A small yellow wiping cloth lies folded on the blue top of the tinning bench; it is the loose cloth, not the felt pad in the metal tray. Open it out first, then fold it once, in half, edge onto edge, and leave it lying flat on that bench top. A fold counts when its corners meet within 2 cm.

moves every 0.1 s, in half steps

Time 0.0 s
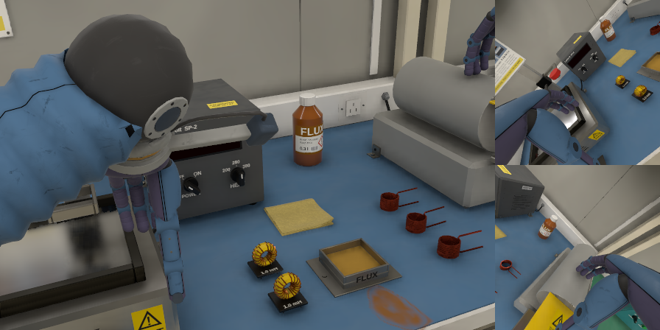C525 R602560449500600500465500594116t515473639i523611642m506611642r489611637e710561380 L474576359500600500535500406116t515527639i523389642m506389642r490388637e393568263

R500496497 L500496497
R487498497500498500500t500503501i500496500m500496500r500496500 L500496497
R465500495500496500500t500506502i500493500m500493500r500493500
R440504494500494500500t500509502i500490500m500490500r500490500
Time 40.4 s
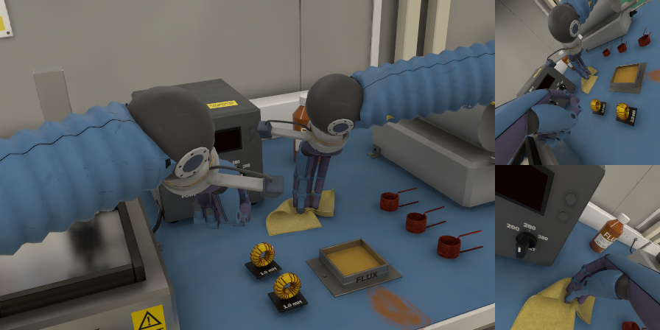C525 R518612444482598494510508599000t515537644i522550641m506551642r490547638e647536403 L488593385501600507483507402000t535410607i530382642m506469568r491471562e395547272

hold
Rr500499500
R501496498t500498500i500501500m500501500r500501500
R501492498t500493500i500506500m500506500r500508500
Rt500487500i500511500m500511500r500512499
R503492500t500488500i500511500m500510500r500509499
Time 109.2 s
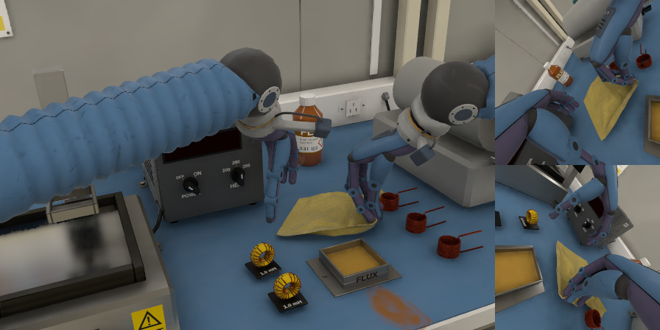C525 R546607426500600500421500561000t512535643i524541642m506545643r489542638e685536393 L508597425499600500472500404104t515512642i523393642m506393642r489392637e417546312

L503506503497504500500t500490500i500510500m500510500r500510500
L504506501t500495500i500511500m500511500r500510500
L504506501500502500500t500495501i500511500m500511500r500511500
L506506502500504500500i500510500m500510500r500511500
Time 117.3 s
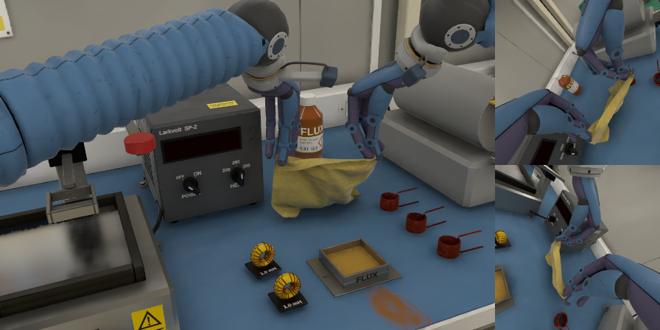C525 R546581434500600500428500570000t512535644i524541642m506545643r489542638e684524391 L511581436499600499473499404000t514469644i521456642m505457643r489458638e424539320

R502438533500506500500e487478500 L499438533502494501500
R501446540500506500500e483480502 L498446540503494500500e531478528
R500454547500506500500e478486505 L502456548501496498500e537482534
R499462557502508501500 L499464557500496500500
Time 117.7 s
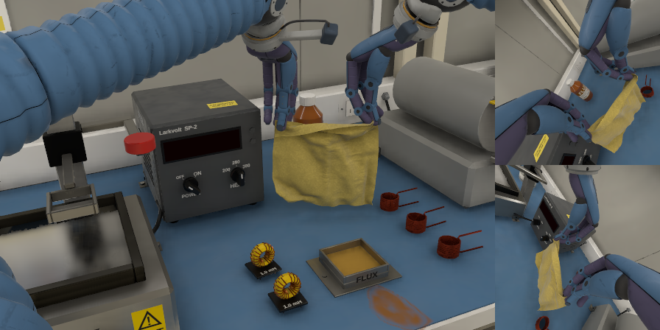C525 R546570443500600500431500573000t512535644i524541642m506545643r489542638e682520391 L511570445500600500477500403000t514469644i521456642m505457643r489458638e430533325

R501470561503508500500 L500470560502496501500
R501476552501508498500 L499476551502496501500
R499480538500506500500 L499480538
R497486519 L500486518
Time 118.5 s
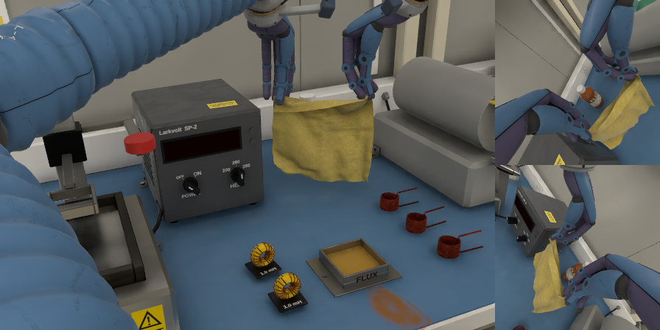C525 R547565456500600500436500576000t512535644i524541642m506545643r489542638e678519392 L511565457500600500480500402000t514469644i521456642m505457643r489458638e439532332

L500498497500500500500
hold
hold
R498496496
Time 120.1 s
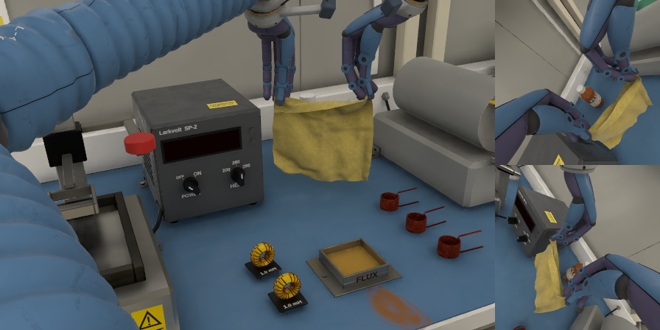C525 R547565456500600500436500576000t512535644i524541642m506545643r489542638e678519392 L511565457499600500480500402000t514469644i521456642m505457643r489458638e439532332

hold
hold
R501494474 L496494476
R500494453500498500500 L496494455e477498481
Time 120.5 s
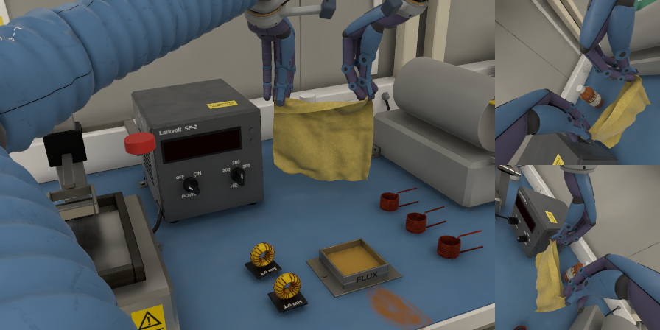C525 R547565454500600500436500576000t512535644i524541642m506545643r489542638e678518392 L511565456499600500480500402000t514469644i521456642m505457643r489458638e438532331

R500492440 L496492442e469494472
R500492438501496498500 L497492441
R500496438 L497496441
R500498440500498500500 L499498442
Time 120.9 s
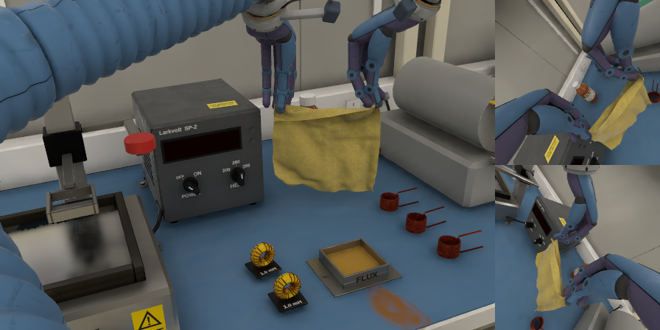C525 R547564441500600501434499575000t512535644i524541642m506545643r489542638e682517390 L511565444499600500480500402000t514469644i521456642m505457643r489458638e430530324

R499498442499496502500e509496495 L496498442
R496500439 L495500441
R494502438498496499500 L495502441498502499500
R493506442 L494506445498504499500e475508474
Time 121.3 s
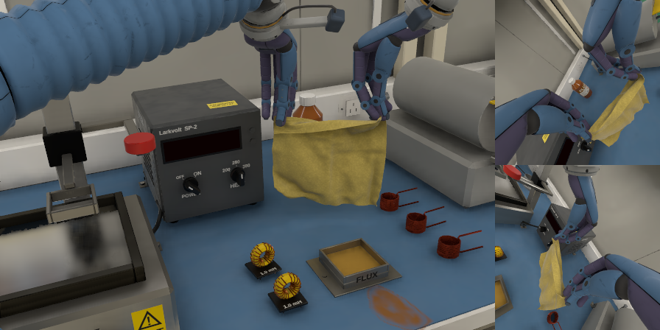C525 R546565429500600501432499573000t512535644i524541642m506545643r489542638e685516389 L510565432500600500479500402000t514469644i522456642m505457643r489458638e423531317

R495518456500496500500 L495520459499504502500e481506479
R496532473 L498532477500504503500e491514492
R500536500 L503536503501504506500e504518508
R506546524 L506548521499504507500
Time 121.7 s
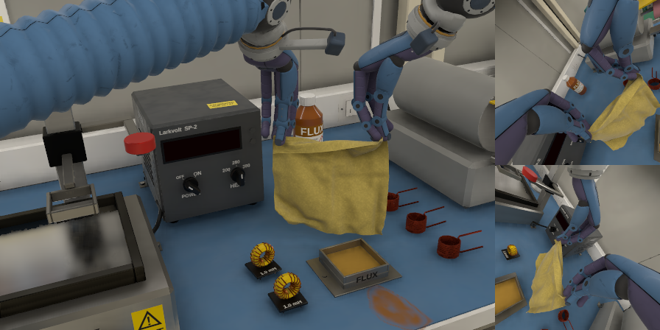C525 R546572423500600501431499572000t512535643i524541642m506545643r489542638e685518389 L509572427497600500476500403000t514469644i522456642m505457643r489458638e420533315

R508536538 L510538535502502507500
R509538539 L512538536502502507500
R509536539 L507536535504500508500
R508536538 L507540532504496508500
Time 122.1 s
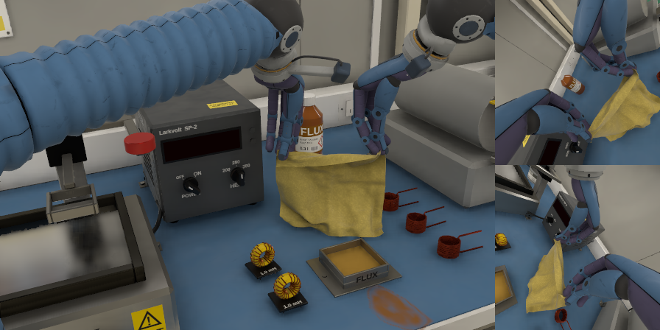C525 R548581432500600500431500572000t512535643i524541642m506545643r489542638e686523390 L511581435492600502475499403000t514469644i522456642m505457643r489458638e425536321

R505540535500498500500 L506540534502494507500
R503540537 L506540534502496507500e531514534
R503540537e491520508 L504540532504496508500
R505538538501498498500 L504540532502494507500
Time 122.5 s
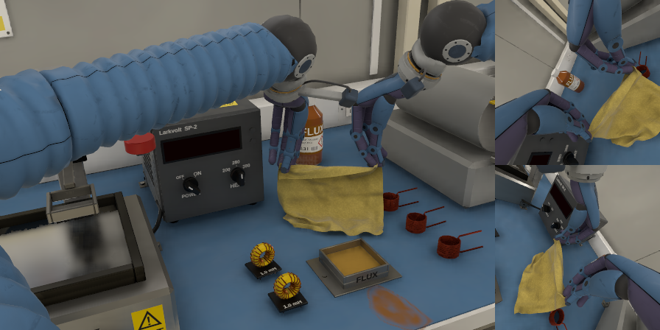C525 R549591441500600500430500571000t512535643i524541642m506545643r489542638e685528392 L513591443486599502479499402000t514469644i522456642m505457643r489458638e431539327

R502534535 L503536534502492504500
R502538535 L502538535502490504500
R502542535502500501500 L500540534502490504500
R501540537 L500538534502488501500e532520527
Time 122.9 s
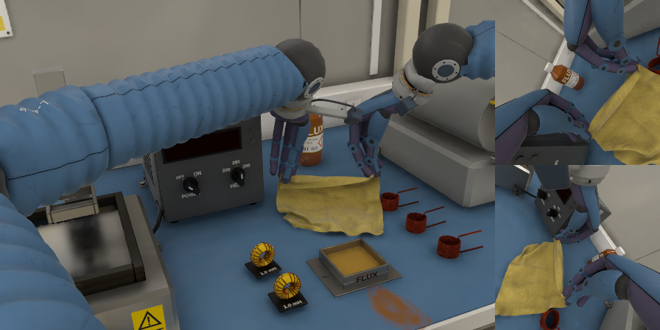C525 R550600449500600500429500571000t512535643i524541642m506545643r489542638e683533393 L513600451483598502486499401000t514469644i522456642m505457643r489458638e437543332

R499540536 L500538534502488501500
R499538533 L499538533502488501500
R500538528 L498538527502488501500
R498530524 L499528523502490501500
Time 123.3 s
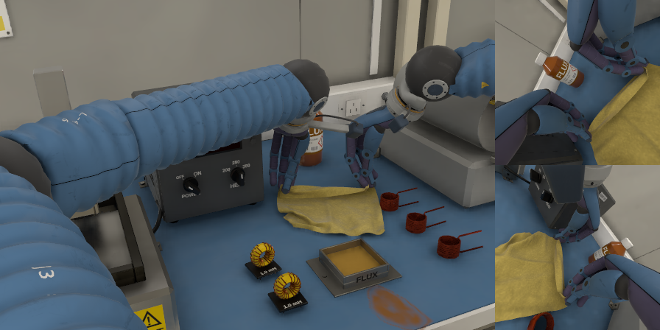C525 R550609457500600500429500571000t512535643i524541642m506545643r489542638e681537395 L513609458482598500495499400000t514469644i522456642m505457643r489458638e443547337

R498514512 L500514513
R499502502
hold
hold
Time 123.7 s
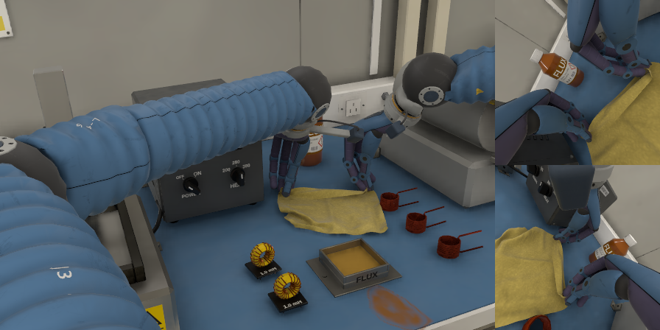C525 R550611459500600501429500571000t512535643i524541642m506545643r489542638e680539396 L513612460482598500497500400000t514469644i522456642m505457643r489458638e445548338

hold
hold
L500494497t502480498i499508495m500504497r500497500
Lt501493500i501496498m501494499r500491500
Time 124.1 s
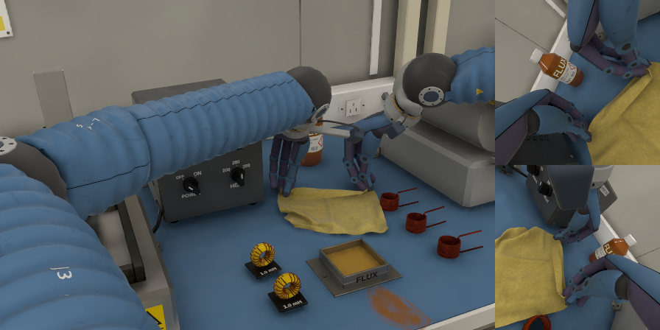C525 R550611459500600501429499571000t512535643i524541642m506545643r489542638e680539396 L513612460482598500497500400000t514469644i522456642m505457643r489458638e445548338

Lt501505500i501487500m501488499r500489500
R500496497 L498494499t500509500i500486500m501487499r500486500
L498494499t500511500i500489501m500489500
L500492497t500505500i500496501m500495501
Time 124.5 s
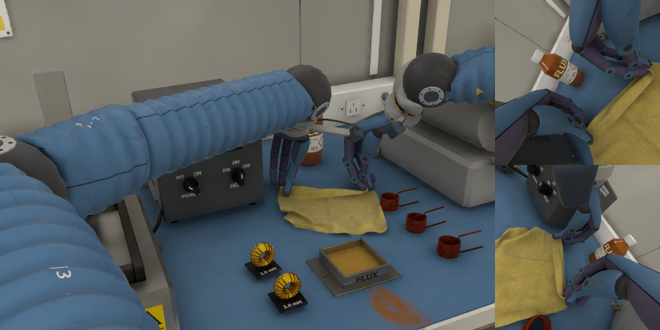C525 R550611459500600501429499571000t512535643i524541642m506545643r489542638e680539395 L513611460482598500497500400016t515474644i523443642m506444641r489444637e445548338

Lt500501500
Li500501500
Lm500501500
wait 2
L501474496
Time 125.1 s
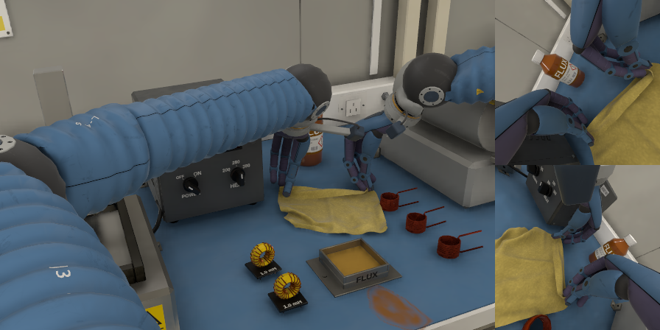C525 R550611459500600501429499571000t512535643i524541642m506545643r489542638e680539395 L513611460482598500497500400020t515476644i523441642m506441642r489441638e445548338

L502456491501502498500e502482501
L502456478504510495500
L502470463505520494500
L500484453505526491500
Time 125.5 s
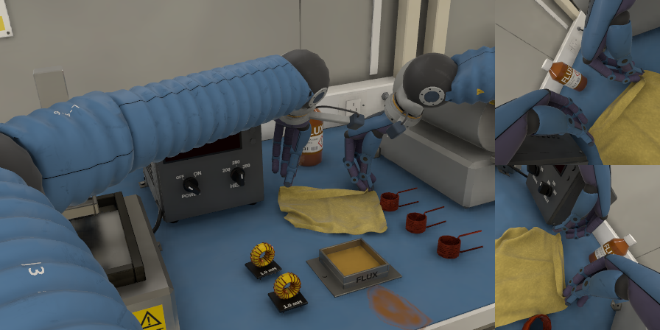C525 R550611459500600501429499571000t512535643i524541642m506545643r489542638e680539396 L514603456484599504489502401020t515476644i523441642m506441642r489441638e440545335

L498494446505528488500
L491504443506524484500
L486510442505518481500e443534447
L487514447503512481500e453530453
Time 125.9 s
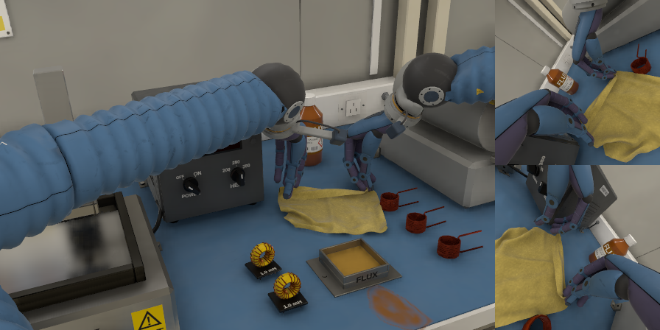C525 R550611459500600501429499571000t512535643i524541642m506545643r489542638e680539395 L513604445496599510473508404020t515476644i523441642m506441642r489441638e427550324

L488510459502508486500
L494504476
hold
L500496497500500497500
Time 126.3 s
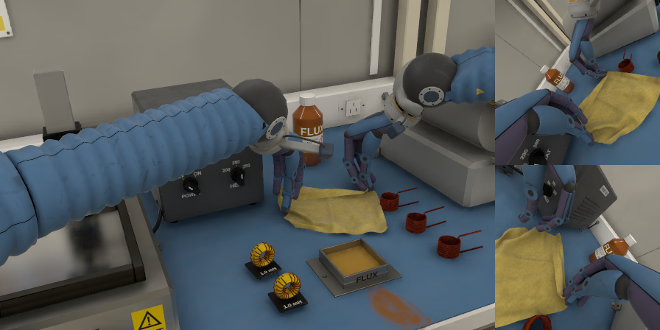C525 R550611459500600501429499571000t512535643i524541642m506545643r489542638e680539395 L512606440502599511470511405020t515476644i523441642m506441642r489441638e422553319

hold
R500496497 L497498497500500500500
L498498499
L503508500500502500500
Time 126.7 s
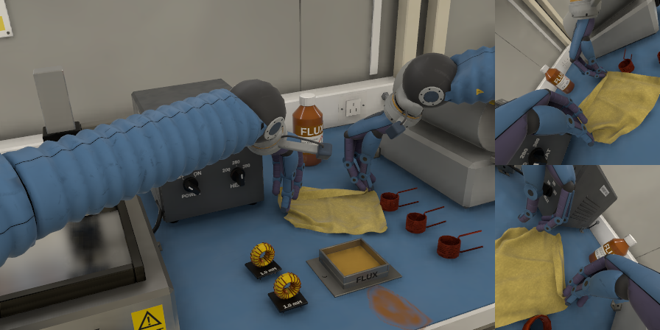C525 R550611459500600501429499571000t512535643i524541642m506545643r489542638e680539395 L512606440503599511470511405020t515476644i523441642m506441642r489441638e422553318

L506520502501504498500
L506524502503504500500
L504520501503504500500
L503512500
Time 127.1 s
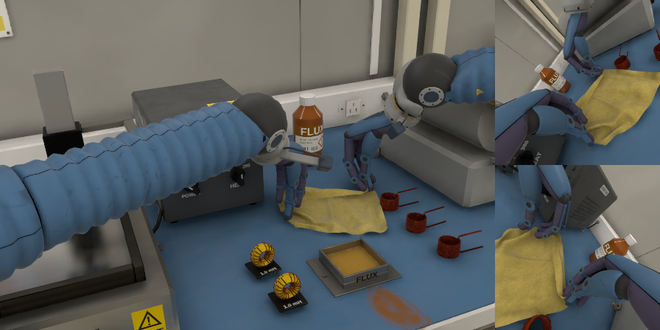C525 R550611459500600501429500571000t512535643i524541642m506545643r489542638e680539395 L513611441503599511467512406020t515476644i523441642m506441642r489441638e422557319

L500508497500500500500
L495508488500496500500
L490506481500490500500
L485506477500486500500e491504489
